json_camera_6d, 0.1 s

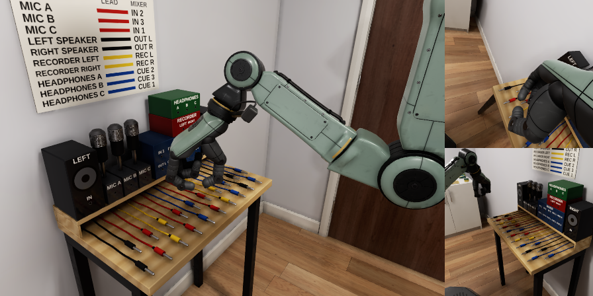R -51 88 614, 11 92 37, -99 13 -3, 5, tips 22 38 128, 24 72 130, 8 53 90, -14 48 80. Base. Camera 539, 2 -92 -39
{"arm": {"position": [-0.051, 0.088, 0.614], "rotation": [0.072, 0.359, -0.930, -0.991, 0.128, -0.027], "gripper": 0.005, "thumb": [0.022, 0.038, 0.128], "index": [0.024, 0.072, 0.130], "middle": [0.008, 0.053, 0.090], "ring": [-0.014, 0.048, 0.080]}, "base": [0.000, 0.000, 0.000]}

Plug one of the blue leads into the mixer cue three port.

{"arm": {"position": [-0.032, 0.122, 0.601], "rotation": [0.144, 0.343, -0.928, -0.952, 0.303, -0.036], "gripper": 0.000, "thumb": [0.022, 0.039, 0.128], "index": [0.023, 0.073, 0.131], "middle": [0.007, 0.053, 0.090], "ring": [-0.013, 0.048, 0.080]}, "base": [0.000, 0.000, 0.000]}
